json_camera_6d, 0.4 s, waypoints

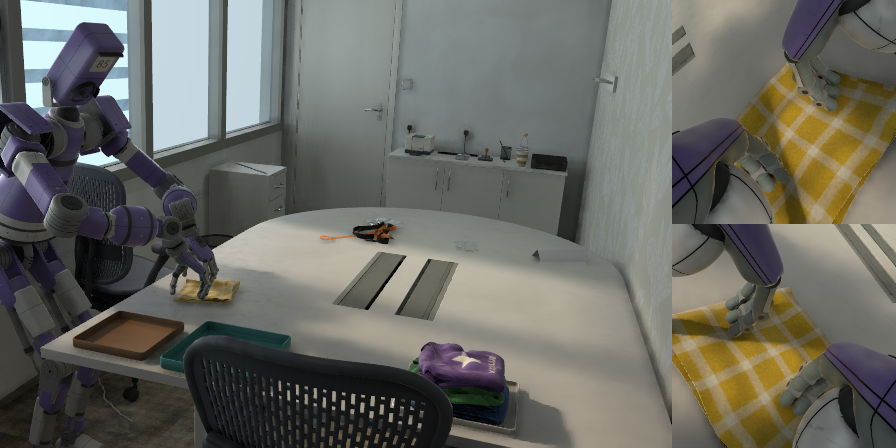R -456 208 2069, -24 95 17, 89 15 43, 67, tips 15 6 124, 21 88 126, 4 88 125, -12 89 122. L -457 175 2197, -25 91 32, -89 -35 31, 67, tips 15 -6 124, 21 -88 125, 4 -88 125, -13 -88 122. Base. Camera 782, 6 -96 -26
{"right": {"position": [-0.456, 0.208, 2.069], "rotation": [-0.390, -0.258, 0.884, 0.888, 0.150, 0.435], "gripper": 0.067, "thumb": [0.015, 0.006, 0.124], "index": [0.021, 0.088, 0.126], "middle": [0.004, 0.088, 0.125], "ring": [-0.012, 0.089, 0.122]}, "left": {"position": [-0.457, 0.175, 2.197], "rotation": [-0.391, 0.211, -0.896, -0.887, -0.346, 0.305], "gripper": 0.067, "thumb": [0.015, -0.006, 0.124], "index": [0.021, -0.088, 0.125], "middle": [0.004, -0.088, 0.125], "ring": [-0.013, -0.088, 0.122]}, "base": [0.000, 0.000, 0.000]}

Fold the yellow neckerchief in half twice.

{"right": {"position": [-0.466, 0.207, 2.071], "rotation": [-0.396, -0.262, 0.880, 0.887, 0.140, 0.441], "gripper": 0.067, "thumb": [0.015, 0.006, 0.125], "index": [0.021, 0.089, 0.126], "middle": [0.004, 0.088, 0.125], "ring": [-0.012, 0.088, 0.122]}, "left": {"position": [-0.465, 0.174, 2.198], "rotation": [-0.391, 0.211, -0.896, -0.887, -0.347, 0.305], "gripper": 0.067, "thumb": [0.015, -0.006, 0.124], "index": [0.021, -0.088, 0.125], "middle": [0.004, -0.088, 0.125], "ring": [-0.013, -0.088, 0.122]}, "base": [0.000, 0.000, 0.000]}
